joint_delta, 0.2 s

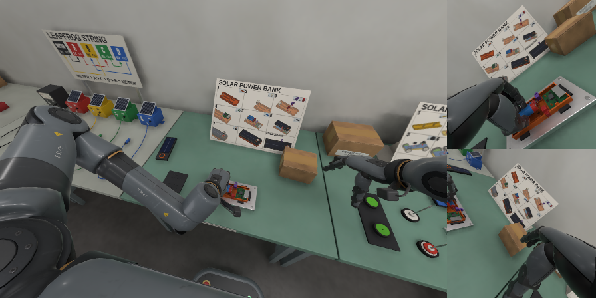R joints 107 118 -119 129 -92 37 -169, 437 -270 183, 0 0 -100, 94 34 0, 96, tips 17 -13 122, 29 106 123, 6 107 125, -18 107 121. L joints 71 61 -116 139 -1 -78 120, 422 82 51, 19 -1 -98, -98 4 -19, 12, tips 17 -31 123, 25 -60 125, 6 -60 124, -13 -42 57. Torso joints 643. Base. Camera 128 17 597, 66 14 -74, 21 -98 0

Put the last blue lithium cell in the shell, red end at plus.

Rt500500500 L496497499496496500502488t501489497i500506498m500505498r500501500 B500500500
